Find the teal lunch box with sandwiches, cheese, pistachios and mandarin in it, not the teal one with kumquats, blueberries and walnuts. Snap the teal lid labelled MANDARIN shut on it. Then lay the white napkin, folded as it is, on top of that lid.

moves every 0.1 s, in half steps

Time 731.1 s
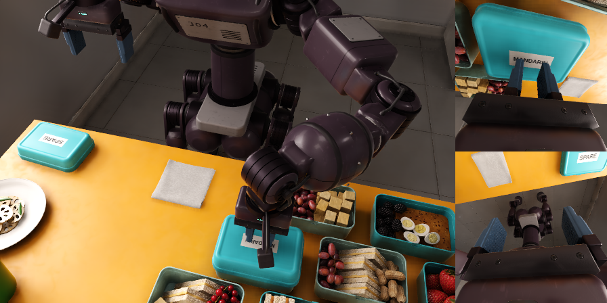C547 R440609416500600500403500526094e370578467 L516665347500600501403499525026e582632402

L498534494
L500530498498500500500
L500528500
L500536500
L500538500
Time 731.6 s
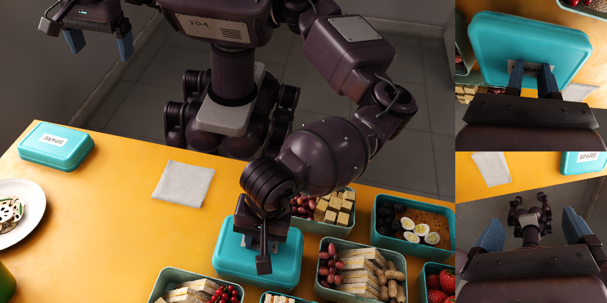C547 R440609417500600500403500526094e370577467 L515669346500600499403500526026e582634402

L500538500
hold
hold
hold
hold
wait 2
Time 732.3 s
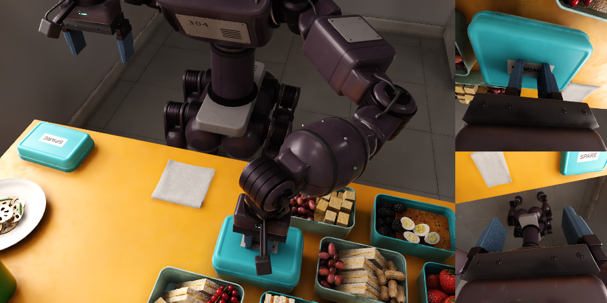C547 R440610417500600500403500526094e370578466 L515669346500600499403500526026e582634402

L500512500502502502518
L500486500502506502500
L494464508500520502500e504476500
L486450518498532502500
L476460530498538502500
